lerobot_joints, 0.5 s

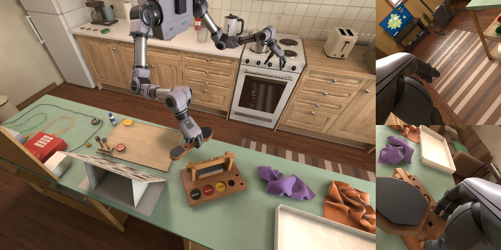R joints 13 30 98 22 -73 16, 541 -453 225, 0 1 -100, 98 -20 0, 41, tips 15 18 125, 23 74 125, 5 74 125, -12 43 55, -28 40 51. L joints 24 25 91 25 -78 0, 592 425 256, 0 0 -100, -100 0 0, 96, tips 15 12 123, 26 -105 124, 5 -106 125, -16 -106 122, -40 -102 103. Torso joints 757. Base. Camera 856 -889 892, -43 54 -72, 79 62 -1
{"right_j1.pos": 12.6, "right_j2.pos": 29.8, "right_j3.pos": 97.7, "right_j4.pos": 21.9, "right_j5.pos": -73.5, "right_j6.pos": 15.5, "right_grip.pos": 43, "right_thumb_x.pos": 14.5, "right_thumb_y.pos": 18.1, "right_thumb_z.pos": 124.6, "right_index_x.pos": 22.9, "right_index_y.pos": 74.0, "right_index_z.pos": 125.2, "right_middle_x.pos": 5.0, "right_middle_y.pos": 74.3, "right_middle_z.pos": 125.4, "right_ring_x.pos": -11.8, "right_ring_y.pos": 42.6, "right_ring_z.pos": 55.4, "right_little_x.pos": -27.7, "right_little_y.pos": 40.1, "right_little_z.pos": 50.9, "left_j1.pos": 24.1, "left_j2.pos": 24.6, "left_j3.pos": 90.9, "left_j4.pos": 24.5, "left_j5.pos": -77.8, "left_j6.pos": 0.4, "left_grip.pos": 100, "left_thumb_x.pos": 15.0, "left_thumb_y.pos": 12.0, "left_thumb_z.pos": 123.1, "left_index_x.pos": 25.9, "left_index_y.pos": -105.4, "left_index_z.pos": 124.4, "left_middle_x.pos": 5.0, "left_middle_y.pos": -106.2, "left_middle_z.pos": 125.3, "left_ring_x.pos": -16.1, "left_ring_y.pos": -106.3, "left_ring_z.pos": 121.7, "left_little_x.pos": -39.7, "left_little_y.pos": -102.0, "left_little_z.pos": 103.2, "t1.pos": 756.7, "forward.pos": 0.0, "left.pos": 0.0, "turn_left.pos": 0.0}

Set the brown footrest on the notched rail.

{"right_j1.pos": 24.7, "right_j2.pos": 16.9, "right_j3.pos": 88.4, "right_j4.pos": -2.3, "right_j5.pos": -81.0, "right_j6.pos": 29.9, "right_grip.pos": 27, "right_thumb_x.pos": 16.0, "right_thumb_y.pos": 35.3, "right_thumb_z.pos": 121.5, "right_index_x.pos": 22.0, "right_index_y.pos": 65.6, "right_index_z.pos": 123.6, "right_middle_x.pos": 5.0, "right_middle_y.pos": 65.8, "right_middle_z.pos": 123.3, "right_ring_x.pos": -11.6, "right_ring_y.pos": 42.6, "right_ring_z.pos": 55.4, "right_little_x.pos": -27.5, "right_little_y.pos": 40.2, "right_little_z.pos": 50.8, "left_j1.pos": 24.1, "left_j2.pos": 24.6, "left_j3.pos": 90.9, "left_j4.pos": 24.6, "left_j5.pos": -77.8, "left_j6.pos": 0.4, "left_grip.pos": 100, "left_thumb_x.pos": 15.0, "left_thumb_y.pos": 11.9, "left_thumb_z.pos": 123.1, "left_index_x.pos": 25.9, "left_index_y.pos": -105.4, "left_index_z.pos": 124.4, "left_middle_x.pos": 5.0, "left_middle_y.pos": -106.2, "left_middle_z.pos": 125.3, "left_ring_x.pos": -16.1, "left_ring_y.pos": -106.3, "left_ring_z.pos": 121.7, "left_little_x.pos": -39.7, "left_little_y.pos": -102.0, "left_little_z.pos": 103.2, "t1.pos": 756.7, "forward.pos": 0.0, "left.pos": 0.0, "turn_left.pos": 0.0}
